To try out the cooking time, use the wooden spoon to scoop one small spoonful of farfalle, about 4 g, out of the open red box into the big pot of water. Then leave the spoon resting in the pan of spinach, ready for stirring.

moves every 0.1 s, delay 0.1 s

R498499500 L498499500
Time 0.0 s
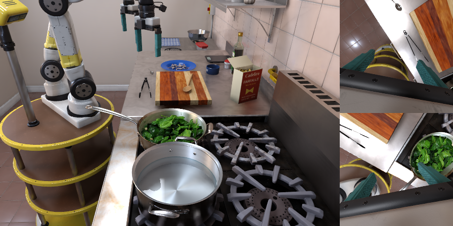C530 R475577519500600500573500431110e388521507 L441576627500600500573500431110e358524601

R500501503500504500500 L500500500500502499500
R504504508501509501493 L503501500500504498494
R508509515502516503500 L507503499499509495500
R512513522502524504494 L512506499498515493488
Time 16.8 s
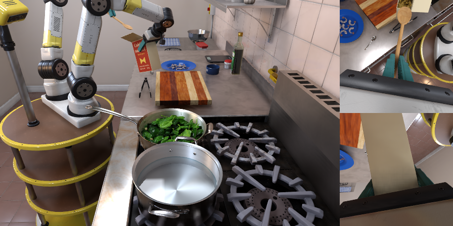C530 R462595607454572552425500434070e420523527 L409559666530589467426500433011e340528622

R502497497494500494500 L513497484509500508500
R502496496494500494500 L514496483510500508500
R502497496494500495500 L515496482509500508500
R501497496495500495500 L516496480509500508500
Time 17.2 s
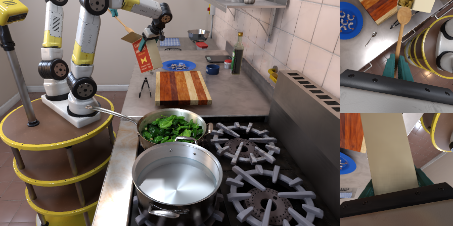C530 R463595606460580545425500434070e418523527 L415558660520596478425500433011e344526617

R501497497495499495500 L517496479509500508500
R502497497494500494500 L517495479509500507500
R502497497495500495500 L516495481509500507500
R500496498496500495500 L514496483509500508500
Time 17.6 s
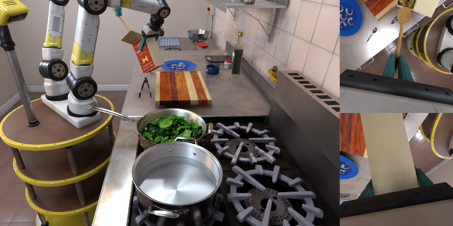C530 R464594605466586538425500434070e417522527 L422556652509599492426501433011e351526613

R500497498495500496500 L514497482509500509500
R501497498495500496500 L514497482509500509500
R501497498496500496500 L512498484508500507500
R500497498497500497500 L510499486507500506500
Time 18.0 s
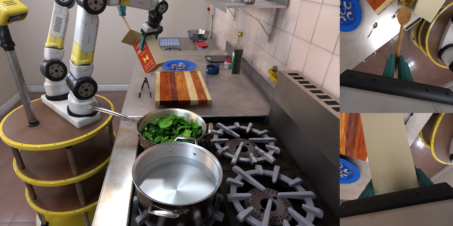C530 R465593604471590532425500434070e416522527 L429555644495600506426500433011e360527611

R499497498498500498500 L509499488506500505500e522502486
R500498498499500498500 L506499492504500503500e517501486
Le508501493
hold
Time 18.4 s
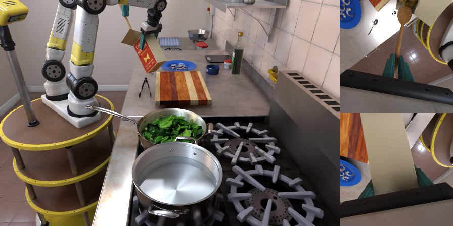C530 R465593604475592530425501434070e415522527 L433554640489599513426501433011e365528606

hold
hold
hold
R499499499500500501500 L500505498
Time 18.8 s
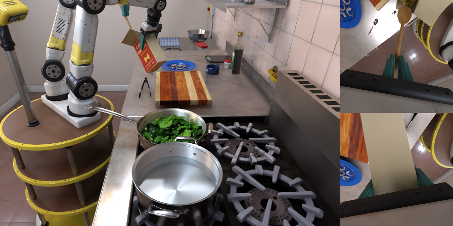C530 R465593604474592529425501434070e415522527 L432554640489599513426501433011e365528606

R499500499 L501511496498500499500
R499497499497500498500 L502513496498500498500
R498494499495500495500 L501512496498500498500
R499496499498500497500 L501511496498500498500
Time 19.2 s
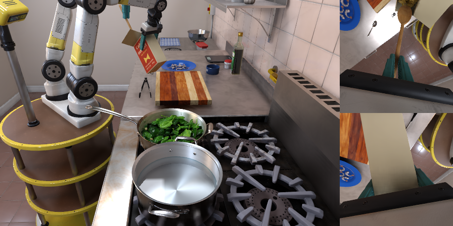C530 R465592604476593527425499433070e415522528 L434559639491599510426501433011e362527606

R500500498502500501500 L502511496498500498500
R500499499499500499500 L503512495498500498500
R498495500495500496500 L502513496497500497500
R498495500498500498500 L497513501494500494500
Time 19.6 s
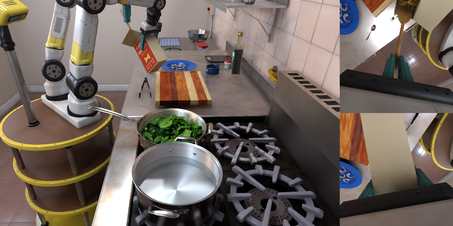C530 R466592603480595522425500434070e415522528 L435565637495600506426500433011e360526606

R499498499502500501500 L492514507491500491500
R499497499500500499500 L490516509489500489500
R498495501496500496500 L490516508489500489500
R498496500497500498500 L491517508489500490500
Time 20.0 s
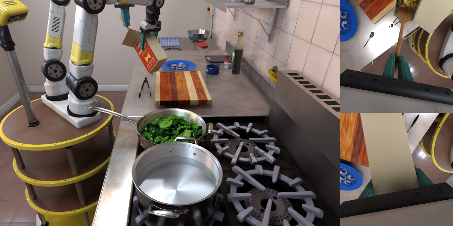C530 R466592603482596521425500434070e414522528 L432571640507599493426501433011e349524607

R500499498501500501500 L492518507489500490500
R500499498501500501500 L492517507490500490500
R498497500498500498500 L491515508490500491500
R498498501500500499500 L491515508490500491500
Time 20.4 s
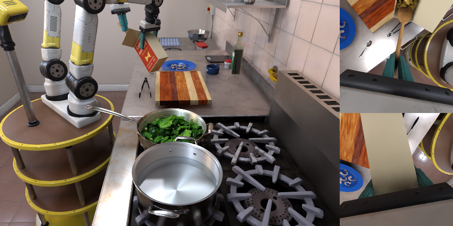C530 R466591603483597519425500434070e414522528 L429579644524594474425501433011e343523608

R498499500503500503500 L493515506490500491500
R499499498503500503500 L496509503494499494500
hold
hold
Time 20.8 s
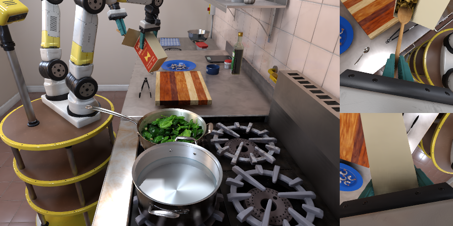C530 R466592603481596522425500434070e414522528 L427583646532588465426500433011e340524610

hold
hold
R498500500502500502500 L497502501499500499500
R498501501505500504500 L496503502497500497500
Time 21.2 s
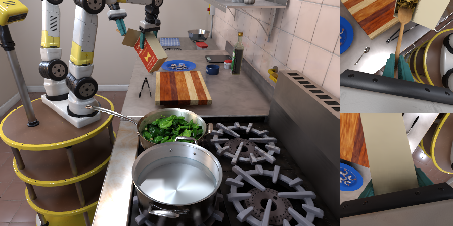C530 R466592603481596522425500434070e414522528 L427583646532588465425501433011e340524610

R498501501506500505500 L496504502496499497500
R497500502506499505500 L496503502496499497500
R496501502506499506500 L496501503497500497500
R496501502507500506500 L495499504498500497500
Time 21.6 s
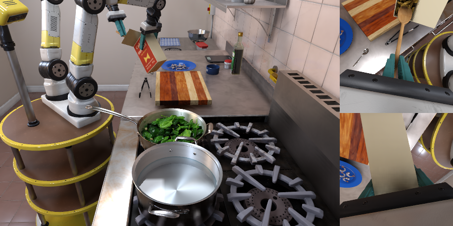C530 R465593604474592529425500433070e416522527 L426585647536584459426500433011e340524612

R496501502507500506500 L495498504498500497500
R497501502507500506500 L495498503497499497500
R497501502506500506500 L496497503497499497500
R497501501506500505500 L496497503497500497500
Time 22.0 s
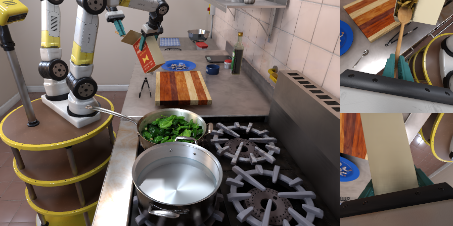C530 R464594605466586538425500433070e417522527 L424585649539581457426500433011e339524613

R497501501506500504500 L497496502497500497500
R497500502505500504500 L497496502496500497500
R497500501504500504500 L496496502497500497500
R498500501503500503500 L496496502497500497500
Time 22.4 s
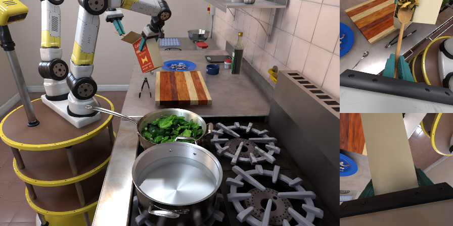C530 R463595606459579546425500433070e418523527 L423583651543577453426500433011e339525614

R498500501503500503500 L497495501497500497500
R497500501504500503500 L497496501497500498500
L498497501
hold
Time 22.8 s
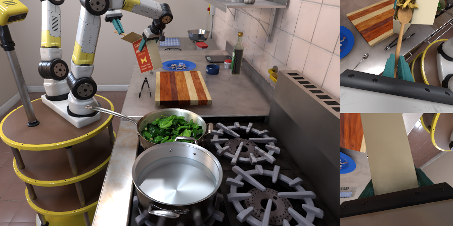C530 R462595607457576549425500434070e419523527 L422582652545574450426500433011e339525615

hold
L499500499
hold
hold
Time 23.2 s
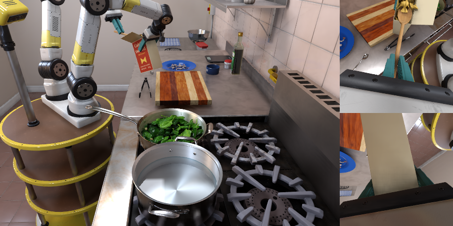C530 R462595607457576549425500434070e419523527 L422582652545574450426500433011e339525615

R499499501503499501500 L498497498502500499500
R499500503508498502500 L496493497505499499500
R498500504511498503500 L496490496507498499500
R498500505512498503500 L496489497508498499500
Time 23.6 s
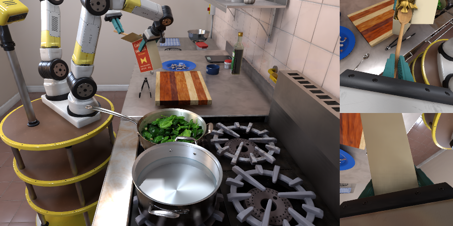C530 R462595608454571554426504432070e421524527 L422580651546576454426504432011e336524611

R498500505512499502500 L497490498508499498500
R498500505512499502500 L497490497507499498500
R498499504509499502500 L497492498505499498500
L498497499501500497500
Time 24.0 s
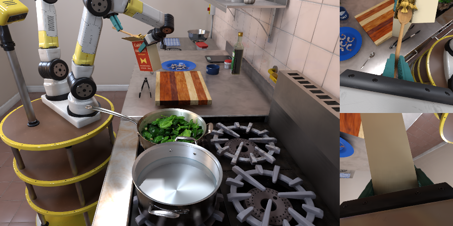C530 R462596610451559564428513432070e423524527 L421576650549579464428513432011e333522605

L498501501499501496500
L498502502498501496500
L498501501498500496500
L498501500498500496500
